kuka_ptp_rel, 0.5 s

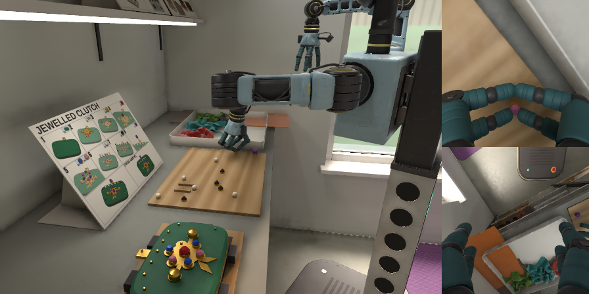R joints -1 140 24 114 -36 85 123, 365 -249 327, 0 0 -100, 0 100 0, 112, tips 19 -66 131, 19 66 131, -19 66 131, -19 -66 131. L joints 88 33 -104 99 -101 71 -33, 491 97 25, 14 -3 -99, -20 -98 0, 0, tips 19 6 108, 19 -7 108, -19 -11 110, -19 10 110. Torso joints 627. Base. Camera -167 1001 476, 58 -73 -36, -78 -62 0

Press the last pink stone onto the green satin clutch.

L: PTP_REL {A1 1.79, A2 4.47, A3 0.56, A4 4.40, A5 0.86, A6 1.41, A7 -0.59}
